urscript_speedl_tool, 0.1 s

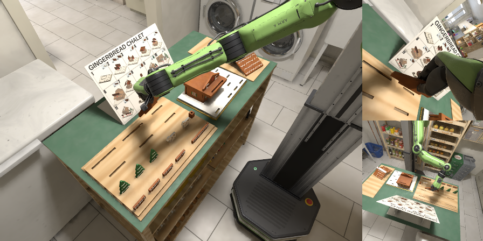R -134 653 627, 13 96 26, -76 -7 65, 3, tips 14 35 125, 24 52 126, 6 55 126, -10 43 56. Base. Camera 836, -1 78 62, 100 1 0

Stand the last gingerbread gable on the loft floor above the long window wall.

speedl(in_tool([0.004, 0.000, 0.001, 0.00, 0.00, 0.00]), a=5)
rq_move(255)
set_thumb([0.000, 0.000, 0.000])
set_index([0.000, 0.000, 0.000])
set_middle([0.000, 0.000, 0.000])
set_ring([0.000, 0.000, 0.000])
set_base([-0.274, 0.000, 0.00])
